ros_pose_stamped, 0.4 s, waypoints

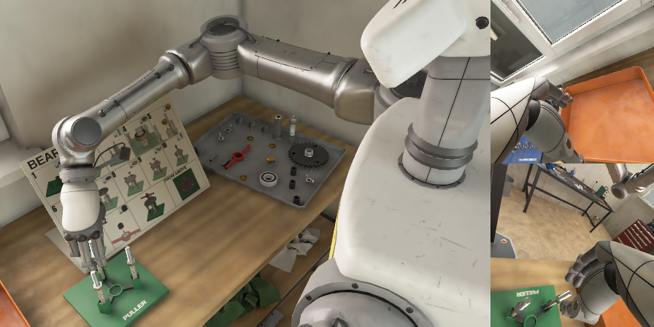R 577 36 184, 1 3 -100, -56 83 2, 30, tips 15 27 134, 25 73 135, 6 74 135, -11 44 70. L 595 376 340, -1 0 -100, -99 -11 1, 104, tips 9 10 133, 25 -112 135, 6 -113 135, -11 -113 131. Base. Camera 88 409 854, 33 -70 -63, -91 -42 0
right_pose: {position: {x: 0.5773, y: 0.0358, z: 0.1845}, orientation: {x: -0.294, y: 0.956, z: 0.014, w: 0.007}}
right_gripper: {position: 0.0303}
right_thumb: {thumb_x: 0.0147, thumb_y: 0.0269, thumb_z: 0.1338}
right_index: {index_x: 0.0255, index_y: 0.0732, index_z: 0.1354}
right_middle: {middle_x: 0.0064, middle_y: 0.0736, middle_z: 0.1355}
right_ring: {ring_x: -0.0106, ring_y: 0.0441, ring_z: 0.0695}
left_pose: {position: {x: 0.5951, y: 0.3764, z: 0.3399}, orientation: {x: 0.745, y: -0.668, z: -0.002, w: 0.002}}
left_gripper: {position: 0.1037}
left_thumb: {thumb_x: 0.0088, thumb_y: 0.0099, thumb_z: 0.1331}
left_index: {index_x: 0.0249, index_y: -0.1124, index_z: 0.1349}
left_middle: {middle_x: 0.0065, middle_y: -0.1126, middle_z: 0.1353}
left_ring: {ring_x: -0.0114, ring_y: -0.1133, ring_z: 0.1313}
base: {forward: 0.0000, left: 0.0000, turn_left: 0.000}

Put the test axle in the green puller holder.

right_pose: {position: {x: 0.5632, y: -0.0827, z: 0.1812}, orientation: {x: -0.076, y: 0.997, z: 0.014, w: 0.004}}
right_gripper: {position: 0.0302}
right_thumb: {thumb_x: 0.0150, thumb_y: 0.0266, thumb_z: 0.1338}
right_index: {index_x: 0.0254, index_y: 0.0731, index_z: 0.1353}
right_middle: {middle_x: 0.0063, middle_y: 0.0737, middle_z: 0.1355}
right_ring: {ring_x: -0.0107, ring_y: 0.0433, ring_z: 0.0705}
left_pose: {position: {x: 0.5957, y: 0.3754, z: 0.3415}, orientation: {x: 0.745, y: -0.667, z: -0.003, w: 0.000}}
base: {forward: 0.0002, left: -0.0002, turn_left: 0.000}
